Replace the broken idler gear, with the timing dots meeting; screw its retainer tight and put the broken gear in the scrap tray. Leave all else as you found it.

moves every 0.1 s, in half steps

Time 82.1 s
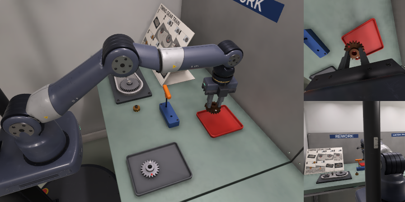C544 R561644390499600500599501511030e479576373

R525566486
R510560493
R501546496
R497532498
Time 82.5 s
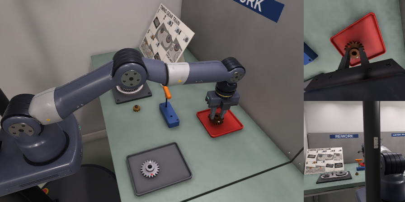C544 R565658388500600500599500511030e483584372

R497518500
R497508500
hold
R498498499
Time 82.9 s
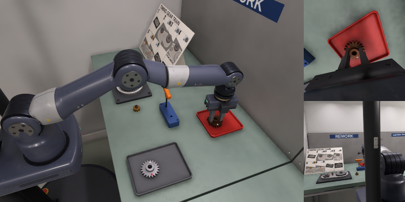C544 R565661388500600500599500511030e483585372

hold
hold
R498498499500500500517
hold
hold
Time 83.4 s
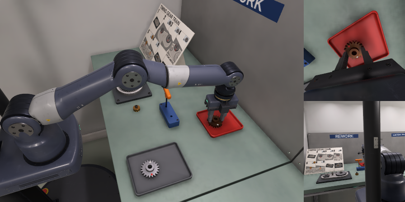C544 R565661388500600500599500511046e483585372

hold
hold
hold
R498494499
R497484500
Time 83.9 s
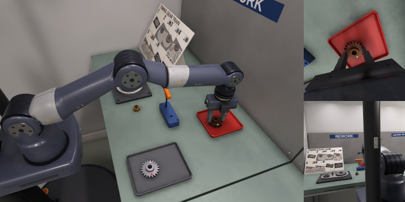C544 R565660388500600500599500511047e483585372

R496470499
R495458496
R490444490
R479442482
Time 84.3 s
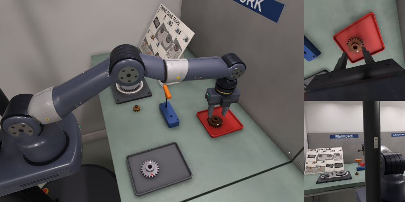C544 R564652387500600500599500511047e481581372

R455458467
R435482453
R429494445
R430498444
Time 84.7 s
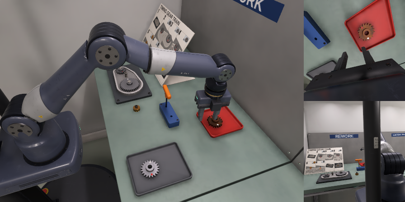C544 R550647377500600500599500511047e472562367

R429498445
R427498444
R427498444
R429498445
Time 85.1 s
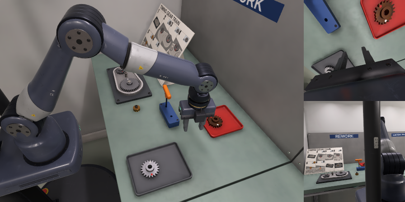C544 R536647366500600500599500511047e461550361

R429496445
R429496445
R429496445
R429498445
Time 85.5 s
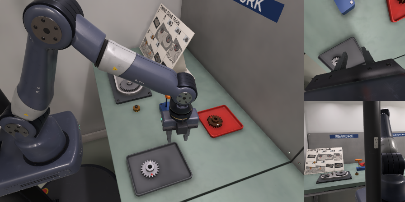C544 R519646353500600500599500511047e450541355

R430498444
R430498444
R430500444
R432506448
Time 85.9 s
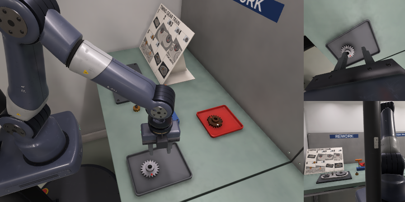C544 R505647342500600500599500511047e440535351

R445526457
R462548470
R482554484
R494546495
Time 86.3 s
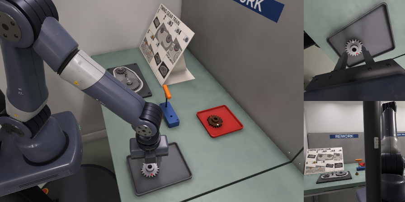C544 R497656335500600500599500511047e440535347

R498534499
R500522500
R499512502
hold
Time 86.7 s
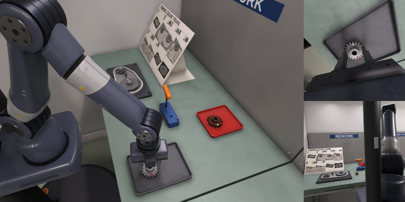C544 R497661335500600500599500511047e444538346

hold
hold
R498500499500500500460
R498500499500500500460
R500500500500500500460
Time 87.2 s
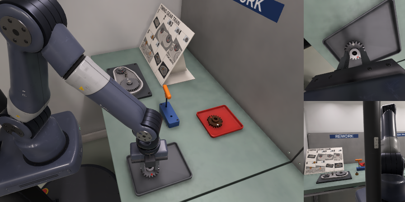C544 R497661335500600500599500511030e444538346

R500500500500500500466
hold
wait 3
R500492500500502500500
R500484500
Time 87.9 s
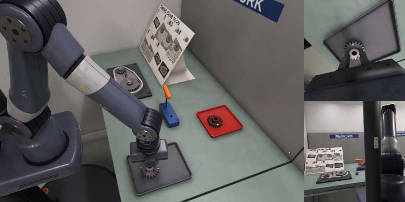C544 R497660335500600500599500511030e443538346

R498470499501504498500
R497454500500506500500
R498438503500510500500
R496428509500514500500
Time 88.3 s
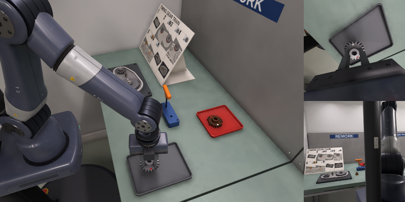C544 R497651335500600500600500506030e437534348

R491438526500522500500
R490456545500530500500
R486476557500536500500
R484490560500536500500
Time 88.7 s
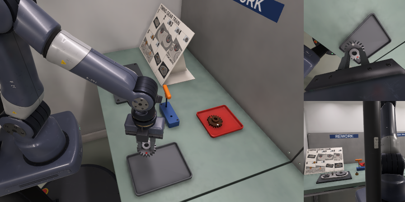C544 R494642345500600500598500481030e429530352

R482496561500536500500
R485498561500536500500
R485498561502536501500
R485498561503536500500
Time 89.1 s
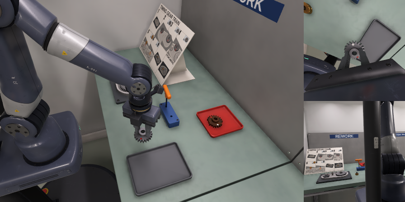C544 R491642357500600499591500458030e426529357

R484498560501536498500
R484496563500536500500
R484496563500536500500
R485498561502536501500
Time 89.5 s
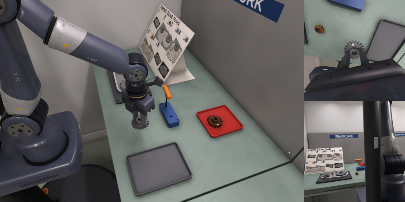C544 R487641373500600499573499432030e423529360

R484498560502536501500
R482496561500538500500
R482496561501538498500
R484498560503536500500
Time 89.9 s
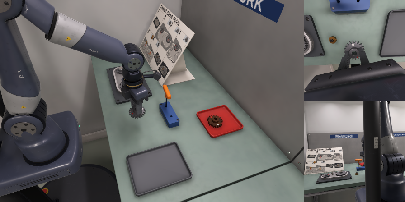C544 R483641386500600500551499414030e422529364

R484498560502536501500
R485498561500536500500
R485498561500536500500
R484498560502536501500
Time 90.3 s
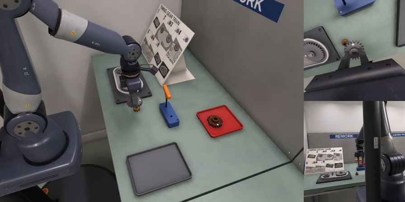C544 R480641400500600499526499403030e422529369

R485496558503536500500
R486496559501536498500
R485496558500536500500
R485498558500536500500
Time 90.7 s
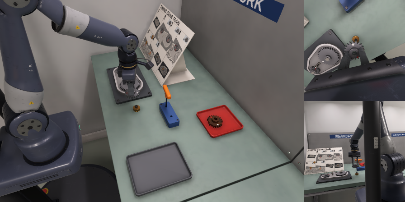C544 R477641413500600499498499400030e423530373

R485498558502536501500
R485498561502536501500
R485496561500536500500
R484496560501536498500
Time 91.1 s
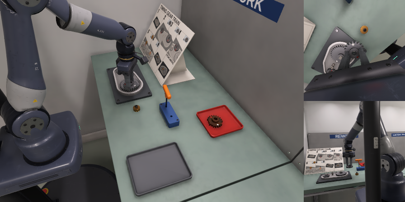C544 R473641427500600499471499404030e424532380

R482496559501536498500
R482496559502536501500
R484498560502536501500
R485498561500536500500
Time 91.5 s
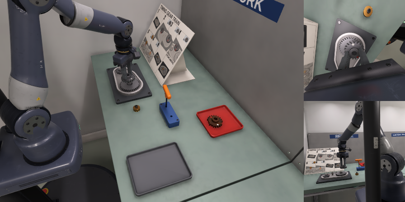C544 R470641441500600500446499416030e425534386

R485496558500536500500
R484496560501536498500
R485496558503536500500
R485496558502536501500
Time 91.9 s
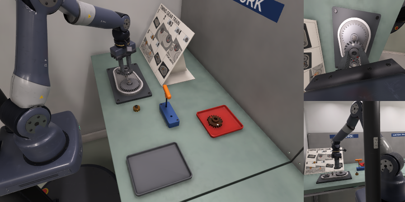C544 R466641454500600500425500434030e425538394

R486498557500534500500
R488506551500532500500
R492520531501524498500
R496532512501516498500
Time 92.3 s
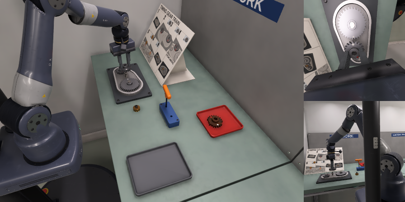C544 R464643463500600499413500450030e426542401

R498528503502510501500
R498520499
R500510497500502500500
hold
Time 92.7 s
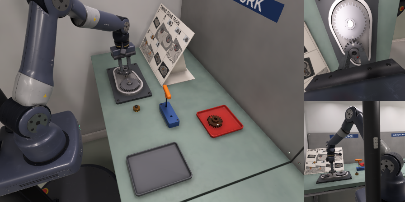C544 R464649464500600500411499455030e427544403

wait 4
R500498497
hold
hold
R500498500
R499498502
R497500500
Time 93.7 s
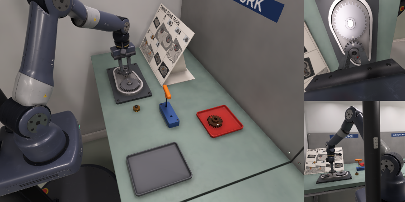C544 R464649465500600500411500455030e428544404

R498502499
R500502497
R500502497
R500504497
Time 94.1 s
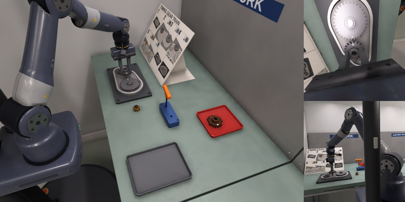C544 R464650465500600500411500455030e428545404

R500504497
R500504497
R500504497
R500504497
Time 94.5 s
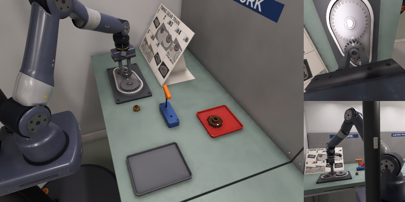C544 R464652464500600500411499455030e428545405

R500504497
R498502499
R498500499
hold
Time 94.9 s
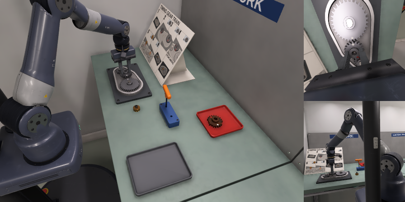C544 R464653465500600500411499455030e428546405

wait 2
R500498497
R500500497
R500500497
R500500497
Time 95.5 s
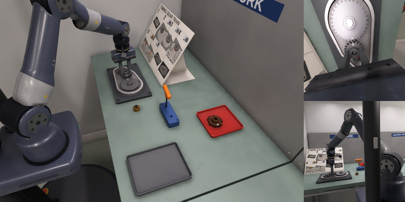C544 R464654465500600500411500455030e429546406

R498502499
hold
hold
hold
R500500497
